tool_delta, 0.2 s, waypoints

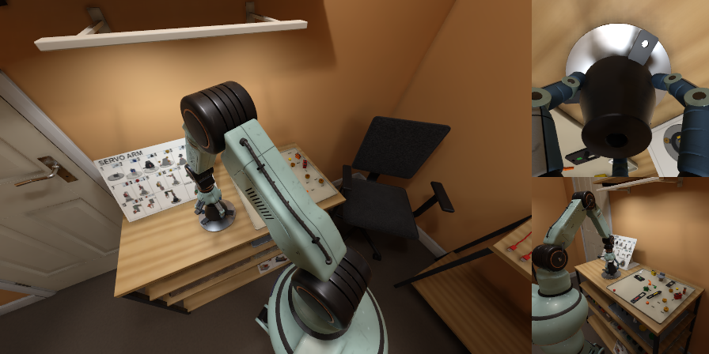R -232 693 431, 0 100 -1, -74 0 67, 90, tips 0 -55 147, 43 25 147, -47 26 147. Base. Head -48 48. Camera 1553, 0 74 67, 100 0 0

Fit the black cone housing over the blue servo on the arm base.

R500500503500500500485t500513499i478491496m522491497 B500500500
